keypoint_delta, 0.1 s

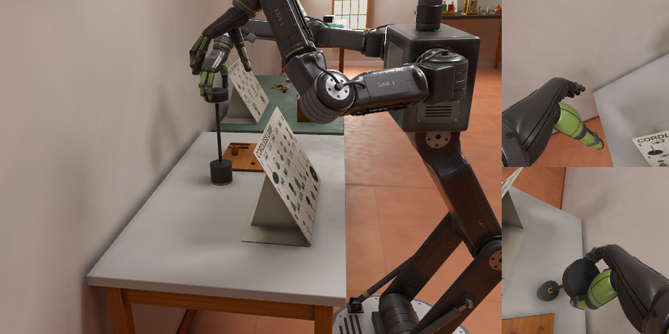R -125 391 1526, -1 100 0, -57 0 -82, 72, tips 15 3 124, 24 91 125, 6 91 125, -10 43 56, -22 42 51. L -73 224 1106, 0 100 0, 100 0 -4, 96, tips 15 12 123, 21 -106 124, 4 -106 125, -13 -107 122, -28 -104 102. Base. Camera 708, -1 40 92, 100 3 0

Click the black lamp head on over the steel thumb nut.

R500511500493499489510500513t502530497i499484500m500485499r500499500l501499501 L500500500500500500500500500 B500500500
